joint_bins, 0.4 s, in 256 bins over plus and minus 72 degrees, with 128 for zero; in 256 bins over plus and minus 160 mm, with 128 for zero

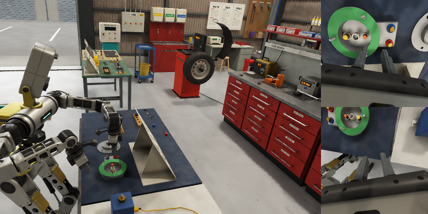R joints 99 73 -86 119 -78 78 -173, 405 -243 176, 20 31 -93, 65 -76 -12, 29. L joints 83 9 -76 77 80 -101 -109, 477 -3 108, 0 0 -100, -8 100 0, 33. Torso joints 398. Base. Camera 741 -1073 886, -2 91 -41, 100 5 6

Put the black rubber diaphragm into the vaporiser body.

128 128 128 128 128 128 128 68 127 135 129 136 129 127 133 77 128 128 128 128
